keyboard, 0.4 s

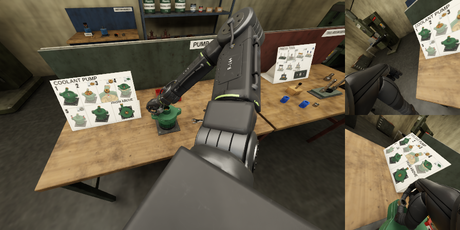R -109 477 445, -9 100 0, -86 -8 51, 6, tips 14 25 90, 16 50 91, 6 38 53, -8 35 48, -18 34 44. L -476 293 121, 0 100 0, 83 0 -56, 81, tips 13 10 103, 18 -89 104, 3 -90 105, -11 -90 102, -24 -88 86. Base. Head -56 48. Camera 598, 0 74 67, 100 0 0

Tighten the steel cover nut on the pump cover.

R> d1 k2 e44 j5 x6
